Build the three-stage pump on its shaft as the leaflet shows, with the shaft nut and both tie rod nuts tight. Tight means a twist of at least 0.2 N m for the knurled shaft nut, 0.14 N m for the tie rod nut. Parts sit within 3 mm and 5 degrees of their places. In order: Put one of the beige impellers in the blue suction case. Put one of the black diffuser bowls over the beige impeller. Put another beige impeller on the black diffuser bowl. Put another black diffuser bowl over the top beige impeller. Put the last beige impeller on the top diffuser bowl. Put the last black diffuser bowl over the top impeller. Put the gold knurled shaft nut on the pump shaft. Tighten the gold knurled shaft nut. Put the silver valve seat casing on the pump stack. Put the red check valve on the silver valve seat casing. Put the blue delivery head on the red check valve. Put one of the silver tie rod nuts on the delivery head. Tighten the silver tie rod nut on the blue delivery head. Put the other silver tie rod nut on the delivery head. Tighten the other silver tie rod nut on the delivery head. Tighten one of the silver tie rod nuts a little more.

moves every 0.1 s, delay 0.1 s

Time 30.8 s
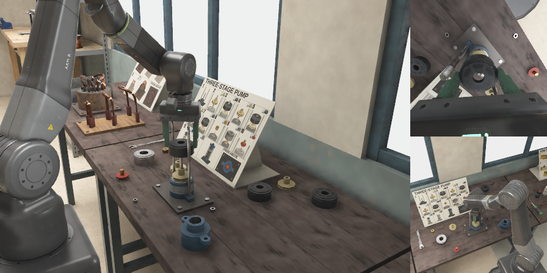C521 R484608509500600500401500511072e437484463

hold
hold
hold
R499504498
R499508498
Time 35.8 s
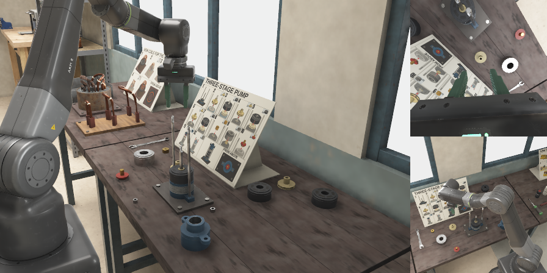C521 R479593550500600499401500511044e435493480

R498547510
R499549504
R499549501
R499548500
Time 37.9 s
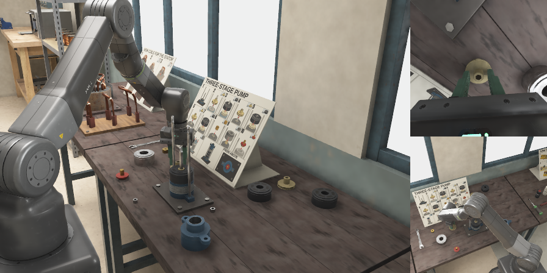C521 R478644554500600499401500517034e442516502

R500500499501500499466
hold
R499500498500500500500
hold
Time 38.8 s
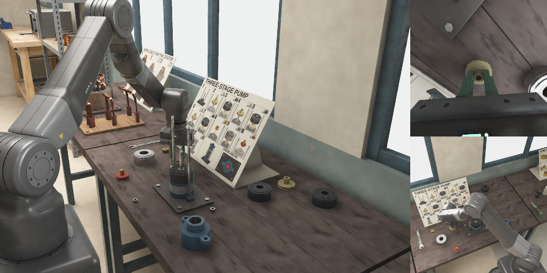C521 R478644554500600500401500517018e442516502

R500483499
R500473499
R500465498
R500459499
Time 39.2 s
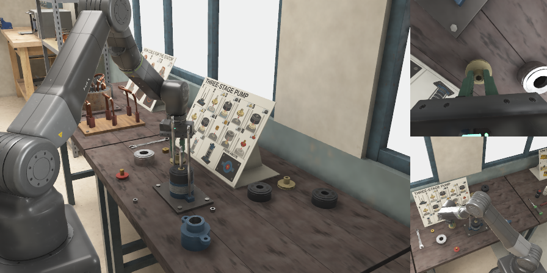C521 R478632554500600500401500517018e440509497

R500455499
R499454499
R499453498
R500453495500499500500
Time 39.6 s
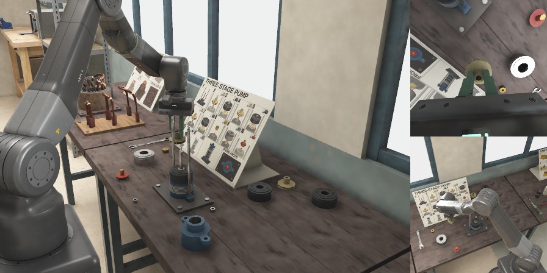C521 R478612554500600500401500517018e437500488

R501454492
R502456489500499500500
R502457485500498500500
R502458480499497501500
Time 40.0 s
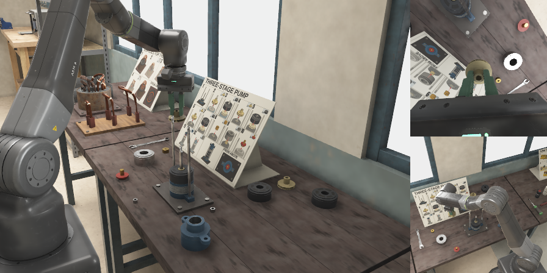C521 R479592550501600501401500515018e434491478

R502460475499497501500
R504466469500497500500
R505473463500497500500
R506483457500497500500
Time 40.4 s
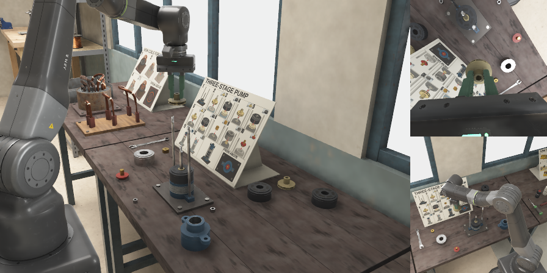C521 R480576537500600500401500510018e431483465

R506492454
R506498453499498500500
R505503454499497500500
R505513460500497500500
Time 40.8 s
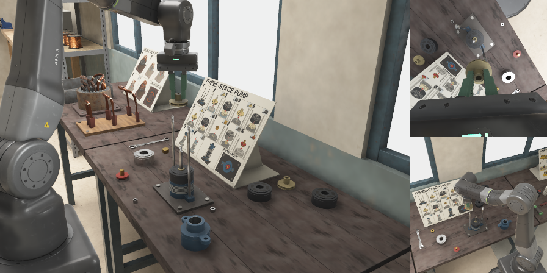C521 R483575517500600500400500506018e428478451

R505524469
R503537482
R500544494
R500540499
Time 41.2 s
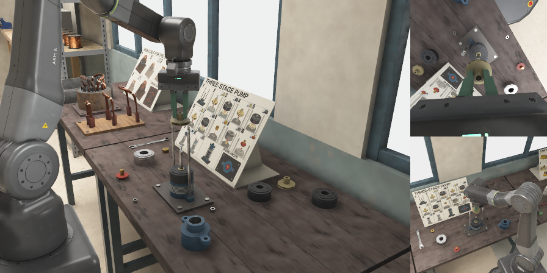C521 R484589509500600500400500505018e431479453

R500533499
R500524498
R500517498
R500509498
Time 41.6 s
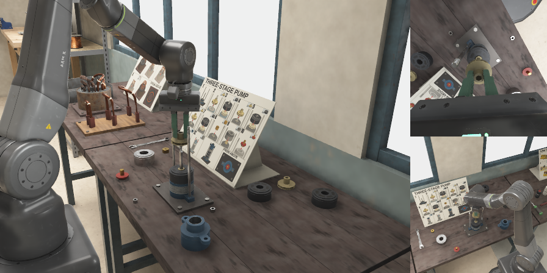C521 R484601509500600500400500505018e435481458

hold
hold
R499501499500499500500
R499502500
R500503500
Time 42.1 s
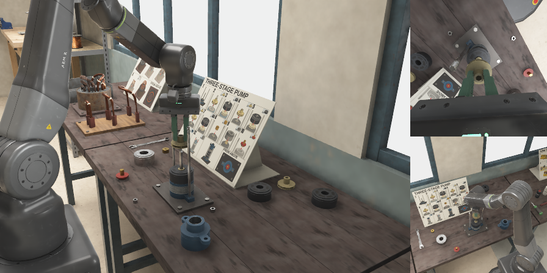C521 R484602509500600500400500504018e435482459

R500505499
R500506498
R500507499
R500507499
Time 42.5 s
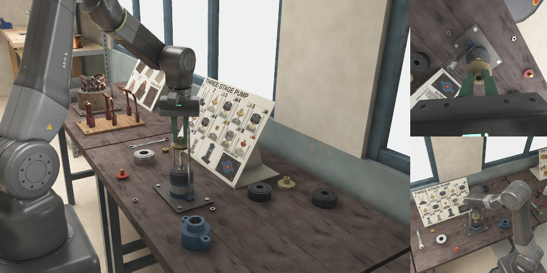C521 R484604509500600500400500504018e436482460

R500507499
R500506499
R500507499
R500508499
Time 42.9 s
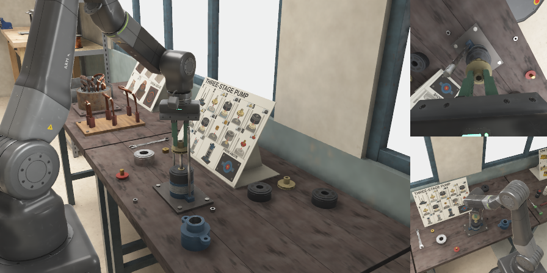C521 R484606509500600500400500504018e437483462

R500509500
R500511500
R500512500
R500514500
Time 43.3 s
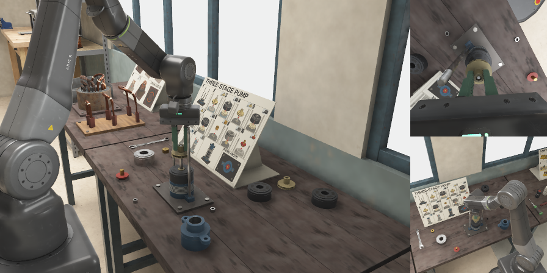C521 R484610509500600500400500504018e438485464

R500515500
R500514500
R500513500
R500512500
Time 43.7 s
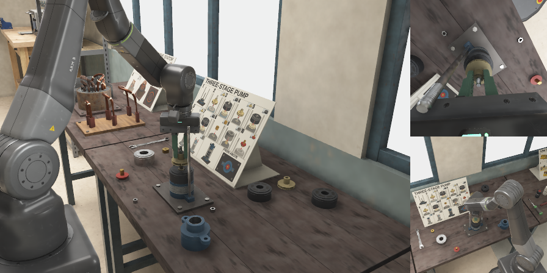C521 R484616509500600500400500504018e441487468

R500510500
R500507500
R500505500
R500503500
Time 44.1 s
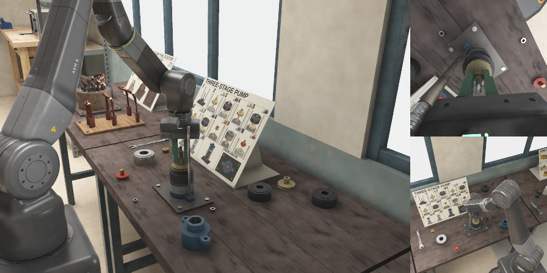C521 R484620509500600500400500504018e442489470

R500502500
R500502500
hold
hold
R500502500500500500515
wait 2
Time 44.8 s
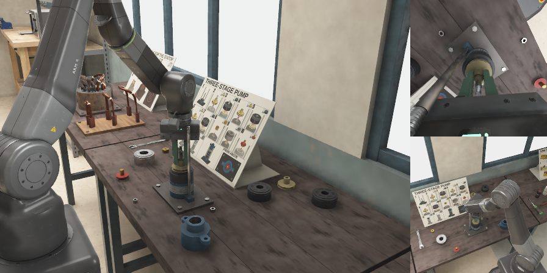C521 R484620509500600499400500504018e442489470

hold
hold
hold
hold
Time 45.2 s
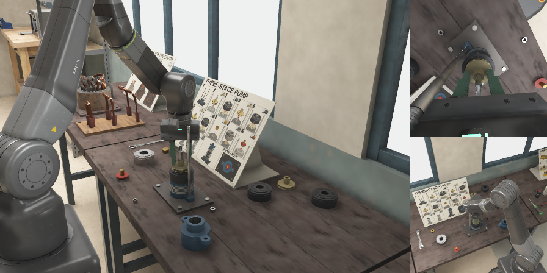C521 R484621509500600500400500504033e442489470

hold
R500492498
R500482499
R500473499
R500466498
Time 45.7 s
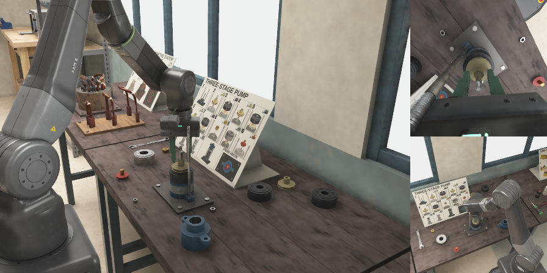C521 R484615509500600500400500504033e439486466

R500459498
R500455499
R499454499
R501455499
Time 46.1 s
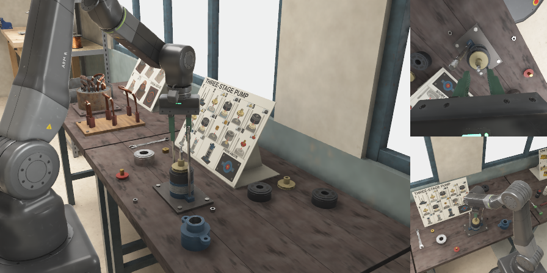C521 R484596509500600500400500504033e432480455

R507460498500496500500
R514469498500492500540
R522486498500488500540
R527501498500484501540
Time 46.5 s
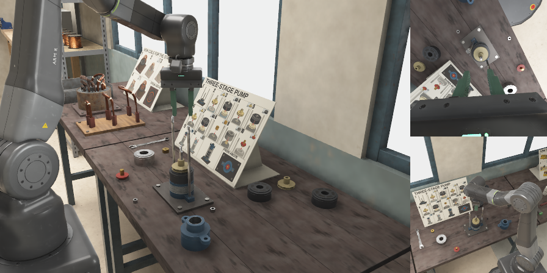C521 R488580509501600500400501496033e431478450

R529507498500483501540
R529508498500483500540
R528508498500483499540
R528508498500483499540
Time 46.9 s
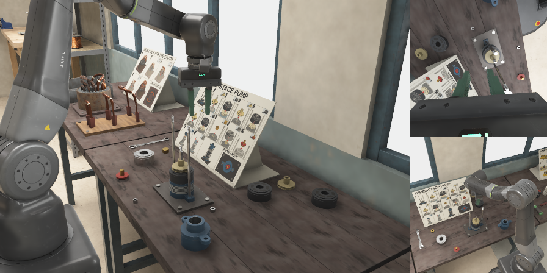C521 R501583509500600500405500470046e439482455

R528508498500483500537
R527508497500484500500
R527507497500484500500
R528507498500483500500
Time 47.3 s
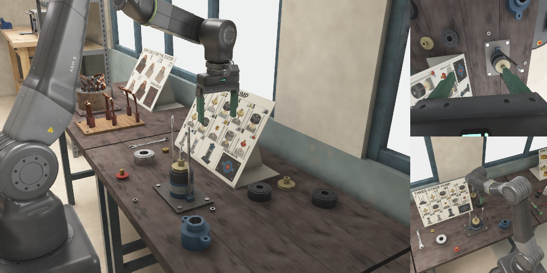C521 R513586508500600500416499446094e448486459

R529510498501483499500
R528512498501483499500
R528516498500484500500
R528522499500484500500
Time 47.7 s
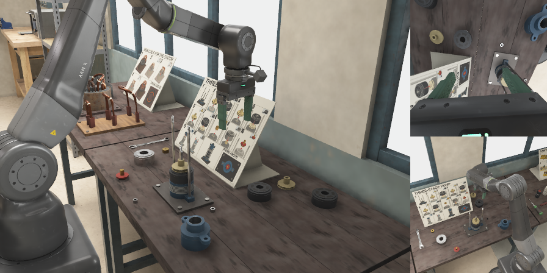C521 R526591508500600500433500426094e458492463

R527529499500484500500
R525534499500485499500
R522539500500487499500
R519542500500489500500
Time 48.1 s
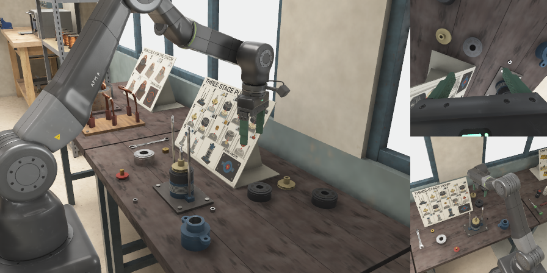C521 R538604508500600500452500412094e469503469

R514545500501492500500
R508545500501495499500
R503540499
R501533498
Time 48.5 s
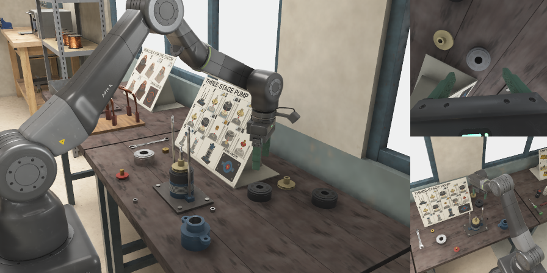C521 R543624509500600500462500408094e477513474

R500525498500500500500
R500518499
R499509499
hold
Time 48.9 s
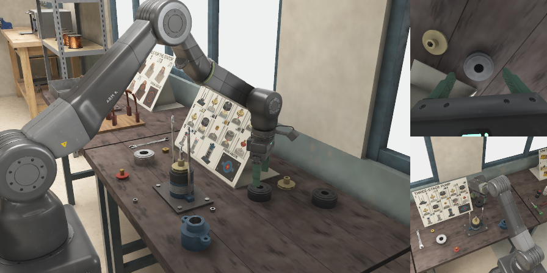C521 R543634509500600500462500407094e479517476

R500500499
hold
hold
hold
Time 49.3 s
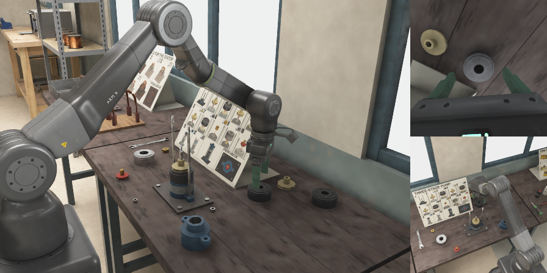C521 R543634509500600500462500408094e479517476

R500505498500500500492
R500511498
R500517498
R499520498
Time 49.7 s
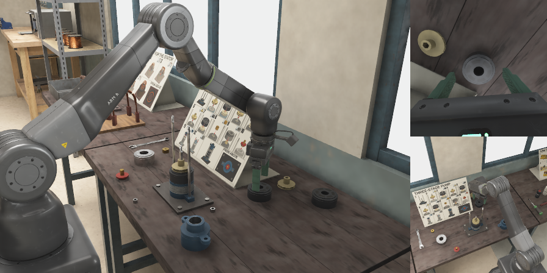C521 R543638509500600500462500407086e481520477

R499518498
R500512499
R500506499
R500502499
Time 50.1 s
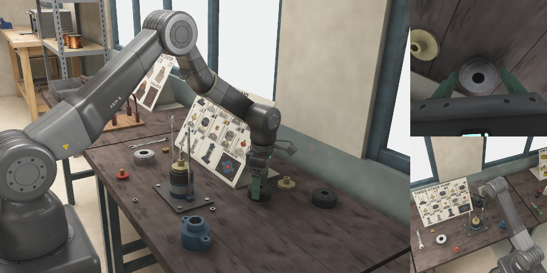C521 R543644508500600499462499408086e482523478

hold
R500500499501500500460
R500500499501500500460
R500500499500500500460
hold
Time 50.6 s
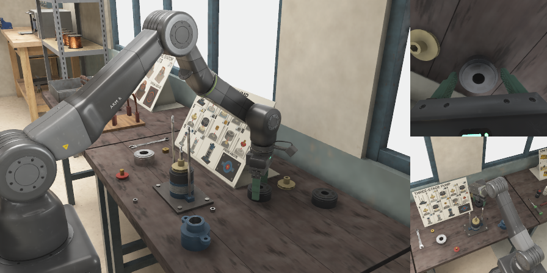C521 R543644508500600500462500408080e482523478

R500500499500500500460
R500500498500500500490
R500500498500500500490
R499500499500500500490
hold
R500501499
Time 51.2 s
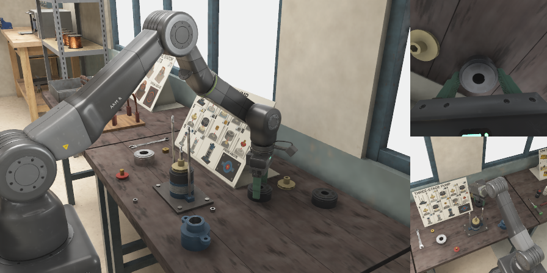C521 R543644508500600500462500408072e482523478

hold
hold
hold
R500492499
R500483499
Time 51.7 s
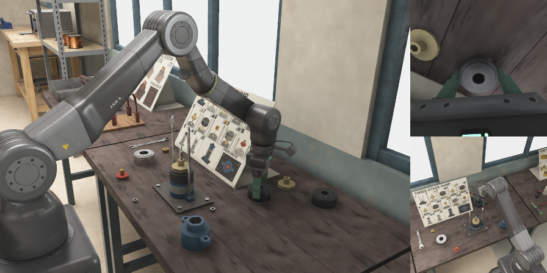C521 R543644508500600500462500408072e482522478

R499472499
R498465498
R497459498
R495456499
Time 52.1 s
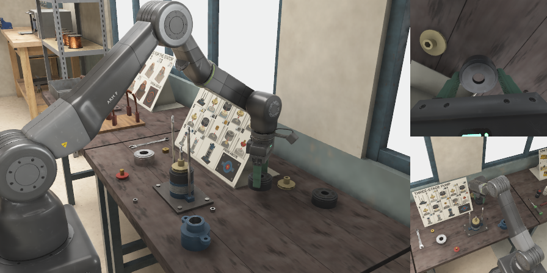C521 R543630508500600500462500408072e477513474

R489455499
R484456499
R479459499
R475462500
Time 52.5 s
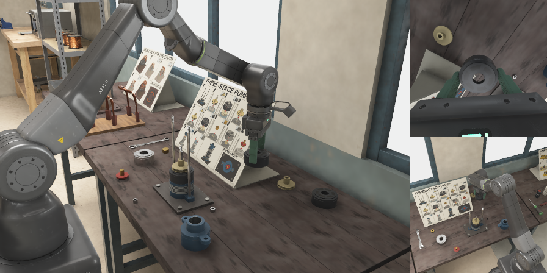C521 R537610508500600500462500408072e467502469

R473463500
R472463499
R472463499
R472463500
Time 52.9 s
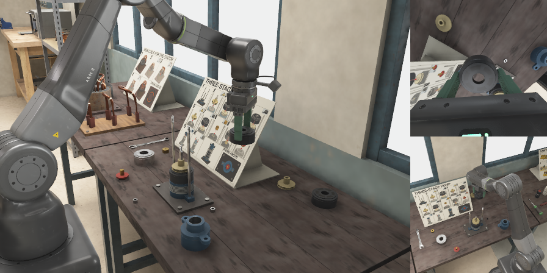C521 R525593509500600500462500408072e455491463

R469465501
R466468499
R463474499
R459481498
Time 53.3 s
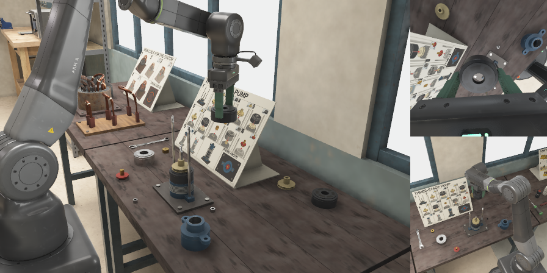C521 R511578509500600500462500408072e442482456

R456489498
R455496498
R458508499
R465520499
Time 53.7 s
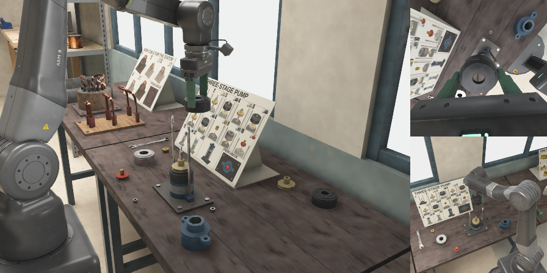C521 R492574509500600500462500408072e430477449

R480534498
R494543497
R500547498
R500545498
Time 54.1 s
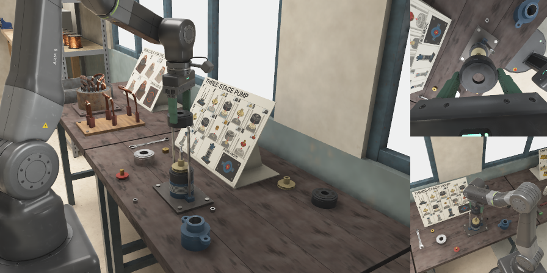C521 R484590509500600500462499408072e432480455

R499540498
R500533499
R500525499
R500517498
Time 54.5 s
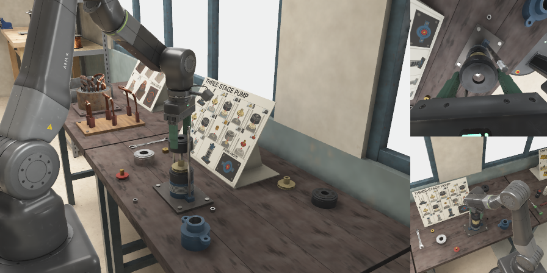C521 R484607509500600500462499408072e437484463

R500509498
hold
hold
hold
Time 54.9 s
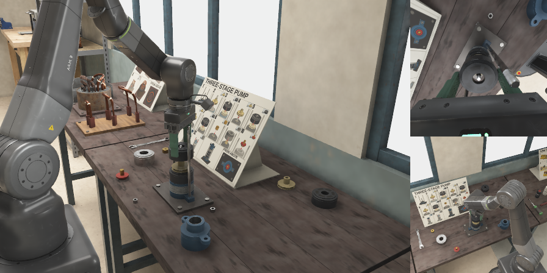C521 R484610509500600500462500408072e438485464

R500503498
R500506498
R500510499
R500512499
R500512499
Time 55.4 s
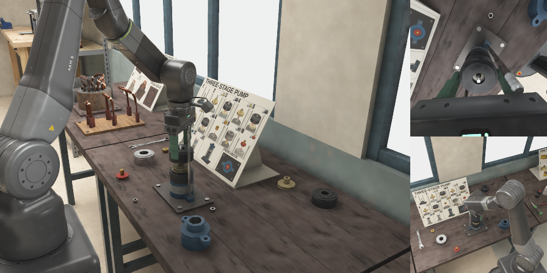C521 R484614509500600500462499408072e440486466

R499512498
R499511498
R500509499
R500506499
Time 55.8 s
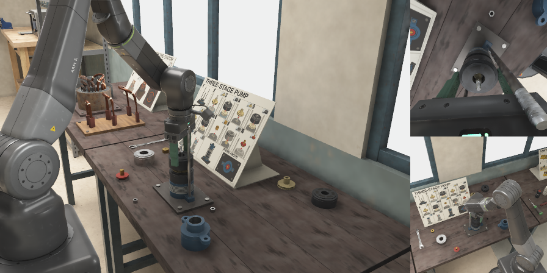C521 R484618509500600500462500408072e441488469

R500505499
R499504499
R500504499
R500503498
